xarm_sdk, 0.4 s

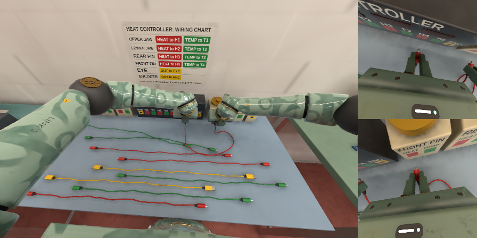R 581 -166 52, 43 0 -90, 0 -100 0, 12. L 584 -5 56, 41 -2 -91, 0 -100 2, 12. Base. Camera 140 4 537, 68 4 -73, 6 -100 0
right.set_servo_cartesian([580.6, -166.3, 52.2, -179.9, -25.6, 0.1])
right.set_gripper_position(93)
left.set_servo_cartesian([584.3, -4.6, 55.5, 178.7, -24.3, 0.8])
left.set_gripper_position(93)
base.move(0.0, 0.0, 0.0)

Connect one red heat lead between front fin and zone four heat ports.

right.set_servo_cartesian([608.5, -165.9, 51.0, -179.9, -25.2, -0.4])
right.set_gripper_position(0)
left.set_servo_cartesian([612.2, -5.8, 53.0, 178.6, -22.8, 0.3])
left.set_gripper_position(0)
base.move(0.2, 0.0, 0.0)
